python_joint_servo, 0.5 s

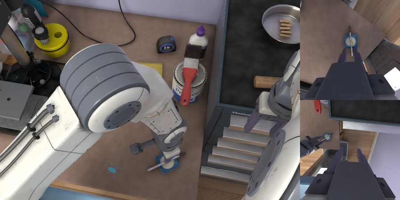R joints 20 6 127 0 47 -20, 568 -291 302, 0 0 -100, 0 -100 0, 45. L joints -47 46 119 -1 15 -6, 536 -85 82, 0 0 -100, -81 -59 0, 22. Torso joints 755. Camera 294 -100 924, 44 10 -89, 19 -98 -1
right.servo_j([0.351, 0.104, 2.218, 0.000, 0.818, -0.348])
right.gripper.move(0.045)
left.servo_j([-0.815, 0.806, 2.072, -0.015, 0.263, -0.111])
left.gripper.move(0.022)
torso.move(0.755)

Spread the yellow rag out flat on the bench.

right.servo_j([0.237, 0.124, 2.211, -0.001, 0.805, -0.367])
left.servo_j([-0.733, 0.717, 2.165, -0.015, 0.260, -0.201])
left.gripper.move(0.025)
